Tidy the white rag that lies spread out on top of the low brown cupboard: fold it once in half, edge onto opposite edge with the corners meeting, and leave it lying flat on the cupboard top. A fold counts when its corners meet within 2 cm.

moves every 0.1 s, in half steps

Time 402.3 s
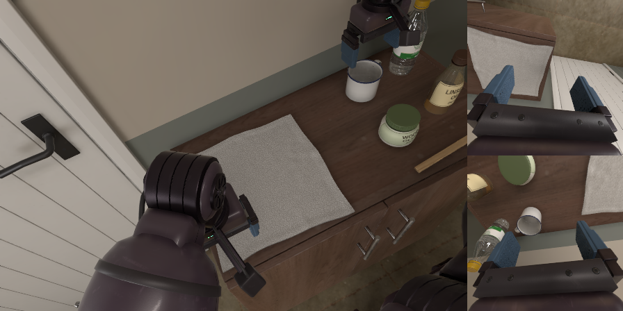C555 R549619385500600500409500459094e632586403 L471616287500600500409500458094e457589204

hold
Re503488499
Re505468498
Re506454496
Re505452493
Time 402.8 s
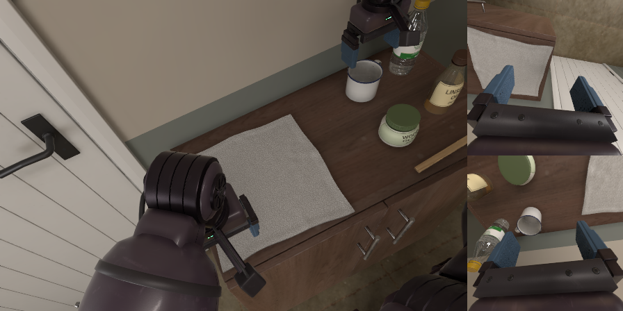C555 R549619385500600500409500459094e633580403 L471616287500600500409500458094e457589204

Re505462493
hold
hold
hold
hold
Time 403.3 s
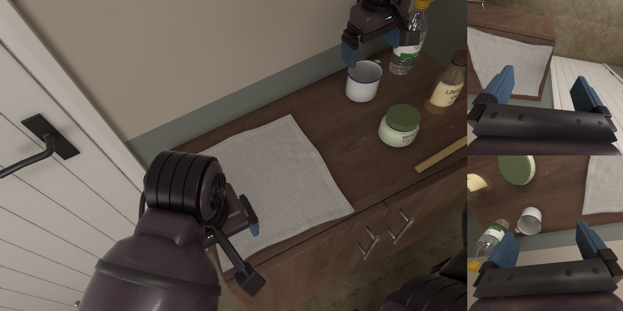C555 R549619385500600500409500459094e634576402 L471616287500600500409500458094e457589204

hold
R496502479500516500460 L494510504500486500460
R489506459500530500460 L490522509500472500460
R483510443500536500460 L488532508500466500460
R481514436500536500500 L488538508500466500500
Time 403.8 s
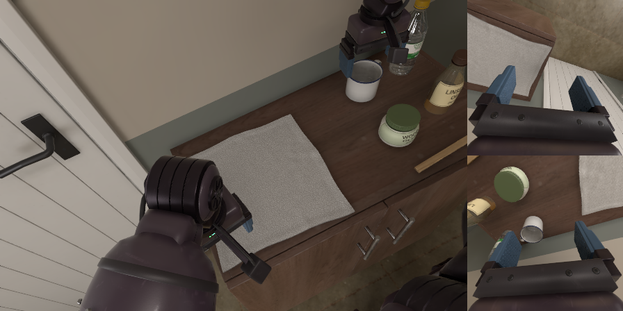C555 R546621376500600500402500480082e630575401 L469621289500600500419500441082e457588204

R481520431500536500460 L491540507500466500460
R480524433500536500465 L492542508500468500465
R482528434498536499500e456500490 L493542506500468500500
R483532437498536499500 L494542504500466500500
R482534438500536500500 L494540504502466501500
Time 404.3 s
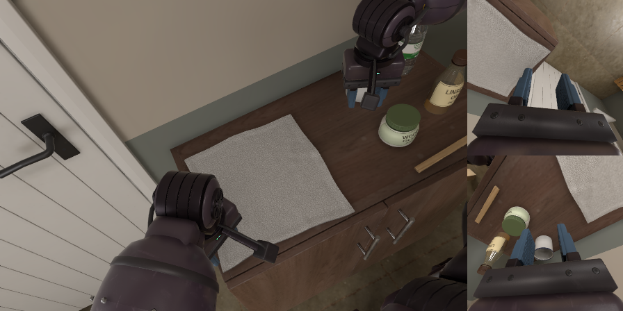C555 R541628358501600500401501513040e618576399 L466633290500600499441499419039e457587205

R482536438500536500500 L494542504502466501500
R482536438500536500500 L496542505500468500500
R483540441500536500500 L496542505500468500500
R483542443499536502500 L496542505500466500500e496488509
R485542444499536502500 L494542504500466500500e495486511
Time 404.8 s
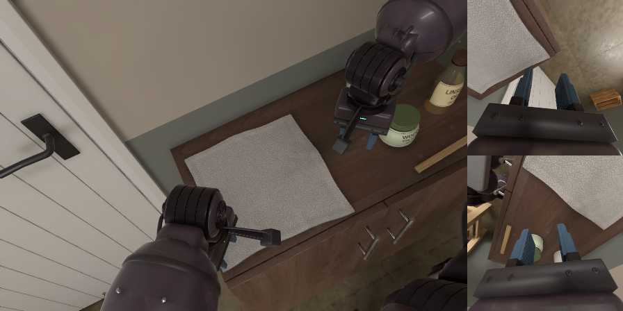C555 R536639342500600500411500545040e605580395 L465644292500600500469499405040e456586206

R486544446500536500500 L494542504500466500500
R484546446500536500500 L494542504502466501500
R486550446500538500500 L497542503500468500500
R487550449500538500500 L498542504501468498500
R485552453500536500500 L497542503500466500500
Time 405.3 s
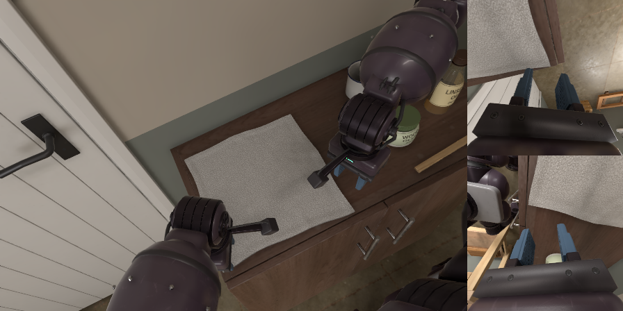C555 R532652328500600500431500572040e592587389 L464656293500600500500500400040e454584210

R486552455500536500500e461530473 L496540500500466500500
R490552461500536500500e468530478 L497538501500466500500
R493548471499536502500e475530481 L499532502500466500500
R493540480499536502500 L499526502500468500500
R496528488500534500500 L499518502500470500500
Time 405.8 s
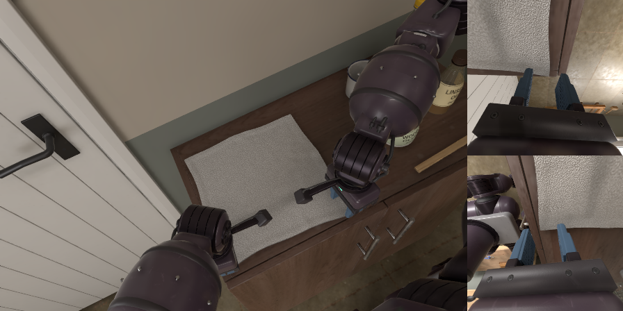C555 R529664320500600500459500591040e584595384 L463664293500600500530500405040e452582215

R499514493500520500500 L500510500500480500500
hold
hold
R500500500500500500500
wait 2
R498504504 L499502502
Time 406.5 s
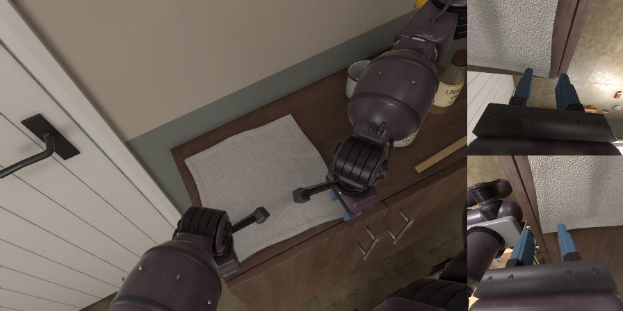C555 R529665319500600500464500593040e583597383 L463665293500600500536500407040e452582216

R498506506 L498506504
R497508507 L498508506
R497508507 L497508507
R497508507 L497508507502500501500
R496508509 L498508506
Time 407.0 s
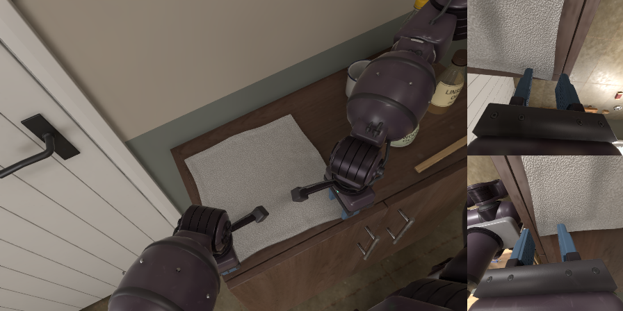C555 R528667321500600500464500593040e584598384 L463667295500600500536500407040e451581219

R496510509498500499500 L498508506
R497508507 L497508507
R497508507 L497508507
R495508507 L498508506
R496508505 L498508504
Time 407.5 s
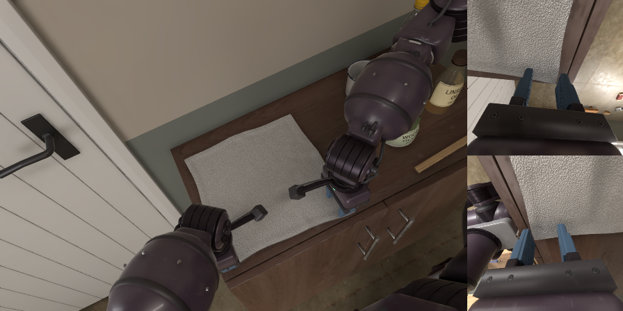C555 R527669323500600499464501593040e585599384 L462669296500600500536501407040e450580222

R498508504 L499508502
R499508502 L499508502
R500510500 L500508500
R501510498 L500510500
R501510498 L500512500
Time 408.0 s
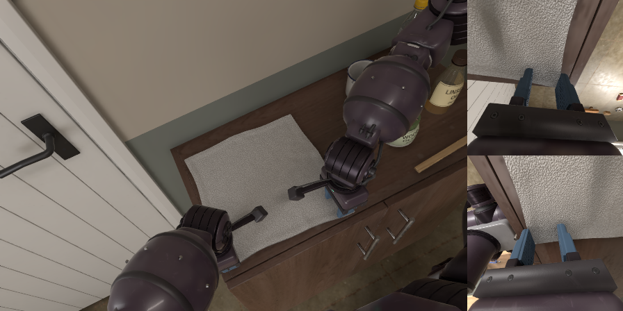C555 R527672324500600499464501593040e585601384 L462672297500600500536500407040e449579225

R500512500 L500512500
R500512500 L500510500
R500512500 L500510500
R500512500 L500512500
R500498500 L500498500
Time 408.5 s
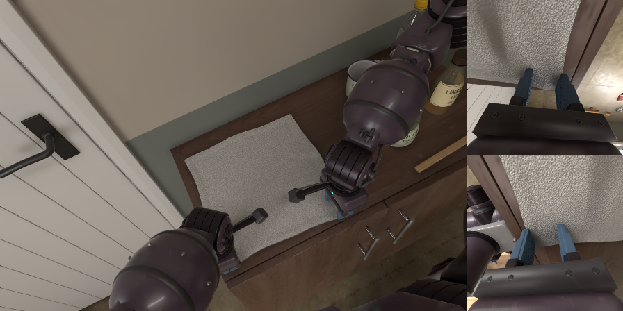C555 R527674324500600500464500593040e585602383 L462674297499600501536501407039e448577228

hold
hold
L500500500
hold
hold
R500502500
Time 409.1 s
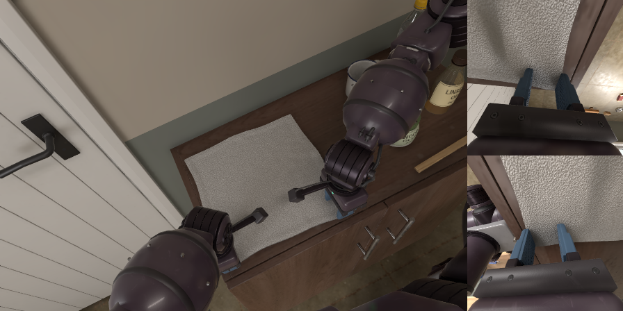C555 R527674324500600500464501593040e585602384 L462673297500600500536500407039e448578227

R500504500 L500502500501500498500
L500504500499500497500
R500504500
R499504502500500500490 L499504502500500500490
R498504504 L498504504
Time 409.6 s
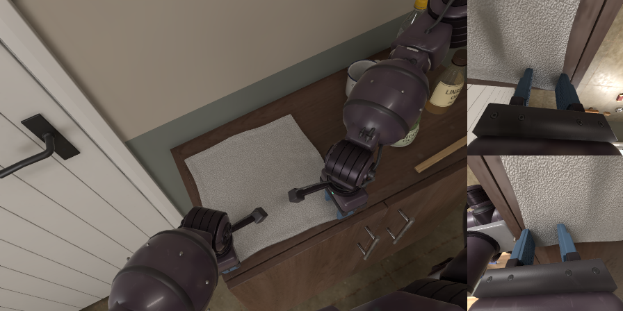C555 R527674324500600500464500593040e585602384 L462674297501600500536500407039e448578227

R497506507500500500490 L497504507500500500490
R495506511500500500490 L495504511500500500490
R495504513500500500490 L494504510500500500490
R495504513500500500490 L494504510500500500490
R495506513500500500490 L494504510500500500490
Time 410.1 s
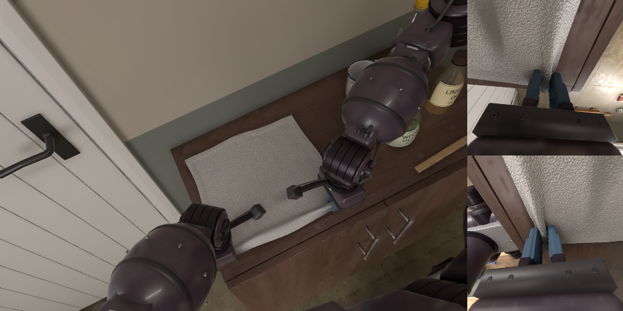C555 R526674326500600500464500593012e585602384 L461674299501600500536500407018e448577230

R495506511500500500494 L495504511500500500491
R495504511501502498495 L497504507500500500494
R499504508501502498495 L496504505500500500495
R498506504500500500495 L497504501
hold
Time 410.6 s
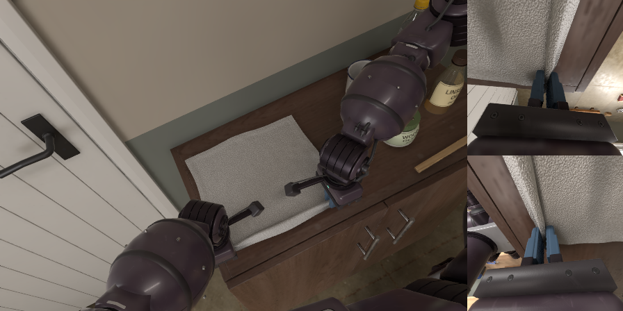C555 R526674327500600500464500593009e586602385 L461674300501600500535500407009e448576232

hold
hold
hold
R497482512 L496482509
R493460521 L492460518
R488440530 L488440530
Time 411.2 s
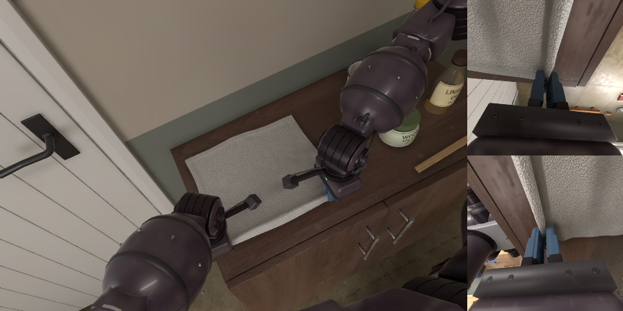C555 R525668330500600500464500593008e587600386 L459668303501600500536500407009e448577230

R485432535 L485432535
R481432546 L483434545
R479440550 L480440552497500501500
R476448557 L477446560
R474456563 L476454563
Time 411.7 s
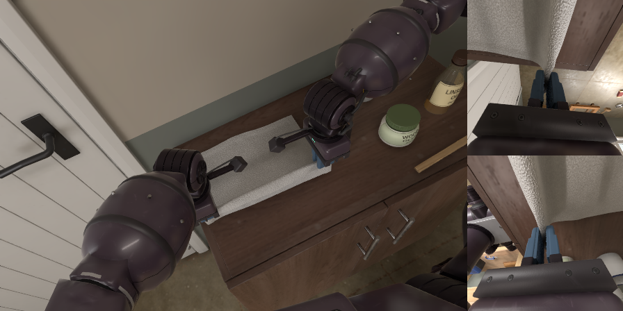C555 R519652344500600500464500593008e591590389 L454651317500600500536500407009e447573235

R471468568 L473468569
R470480572 L472482573
R469496574 L471498575
R469512574 L471512575e512472592
R471530570502500501500e496516498 L471528570e511486593
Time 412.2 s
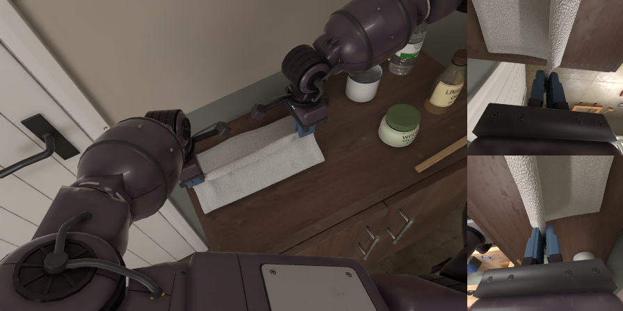C555 R512650363501600499464501593008e593590390 L447650336501600500536499407009e449563258

R472542566 L472542566e512500592
R475548559 L477550560
R479560550 L481558551
R482564542 L482562542
R486560533 L486560533
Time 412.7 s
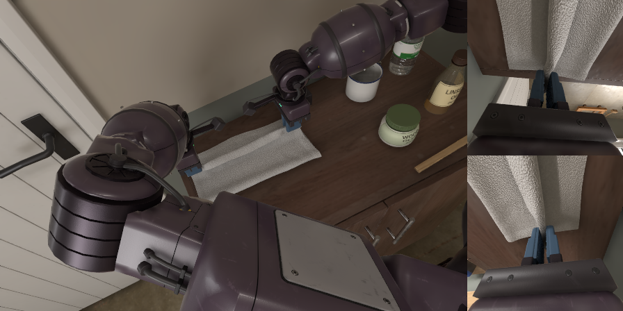C555 R506665377501600500464500593008e590598388 L442664350501600499536499407009e453566280

R491548522 L491548522
R494538515 L494538515
R496524509 L496524509499498502500
hold
L501500498500500500500
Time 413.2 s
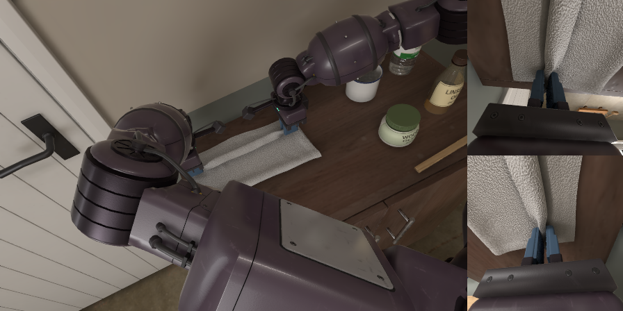C555 R505671380500600500464500593008e589603386 L441671354500600499536500407009e454570288

hold
hold
hold
hold
R498500504500500500525 L498500504500500500525
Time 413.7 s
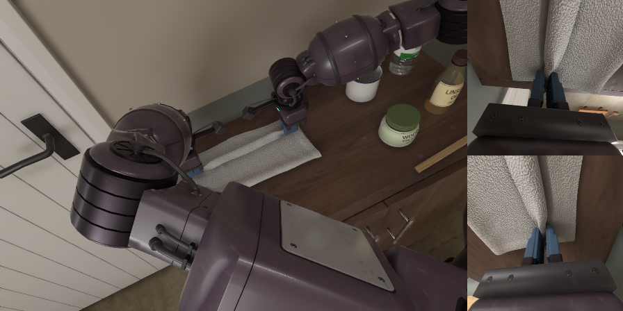C555 R505671380500600500464500593008e589603386 L441671353500600500536500407009e454570287

R497502507 L496502509
R496502509 L495502511
R495502511 L495502511502500501500
R497500518503500503500 L495500517506500502500
R498498525507500505500 L492498525507500503500
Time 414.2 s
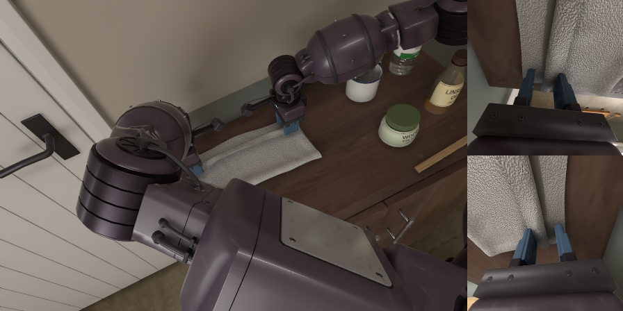C555 R504671384499600502464498593033e588603386 L439671357499600502536502407034e455571289

R498496530509500504500 L490496528509500504500
R498496530509500504500 L488496528509502504500
R498496525509500504500 L489494526507502503500
R500492522507500503500 L491490522507500503500
R500476511502500501500 L497478512504500502500
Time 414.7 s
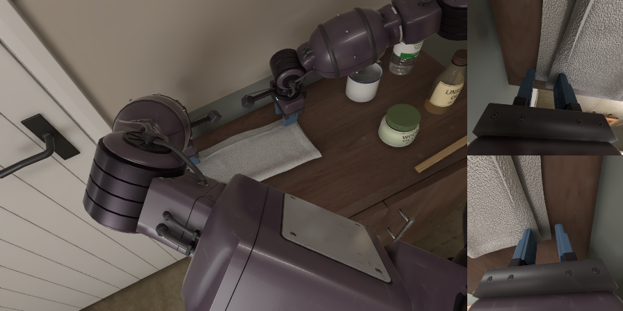C555 R504669390496600509464490593033e590602387 L437669364497600509535510407034e456572292

R500458500496500498500 L500460500498500499500
R501436492 L506436492494500498500
R501420483496500498500 L509420484494500498500
R502414470494500498500 L514416478494500498500
R502418460494500498500 L520420467494500498500
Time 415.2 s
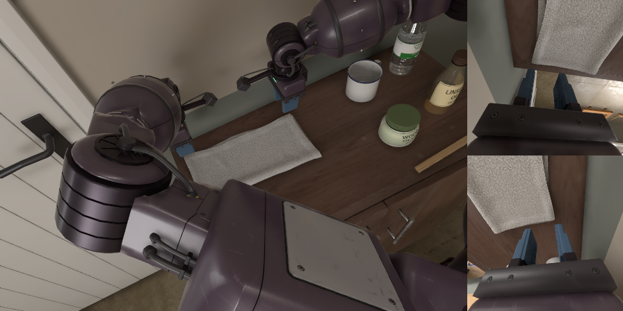C555 R504650386498600505464495593033e591592388 L439650360498600505535505407034e455563284

R503430447494500498500 L529430456494500498500
R503442436495500496500 L535440447494500498500e487480427
R503460432495500496500 L536460446494500498500
R501480440494500498500 L532480450494500498500
R502494464 L519494471
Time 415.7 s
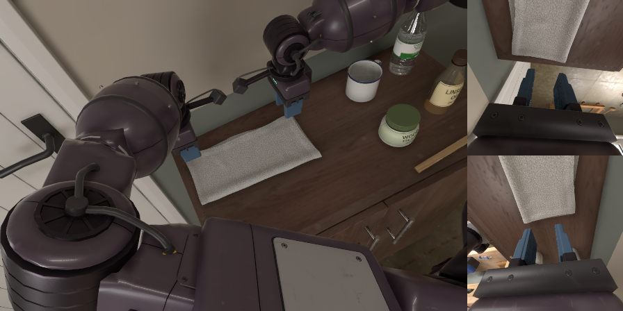C555 R505639371500600501464499593033e590585387 L447639348500600501535501406034e452559268

R501498487498500499500 L506498490
hold
hold
hold
hold
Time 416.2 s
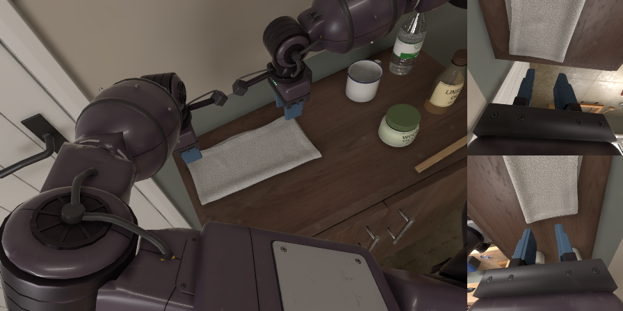C555 R505639369500600500464500593033e589585387 L448639346500600500535500406034e452559266

L500500500
hold
hold
hold
hold
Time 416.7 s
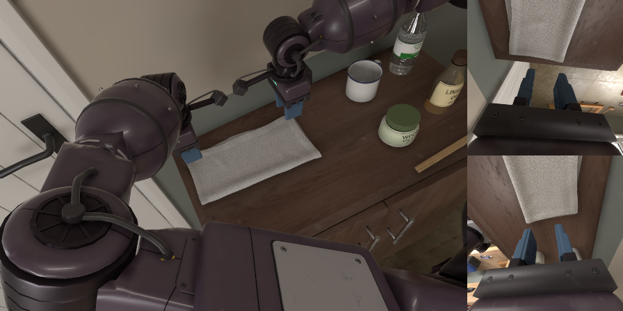C555 R505639369500600500464500593033e589585387 L448639346500600500535500406034e452559266

done
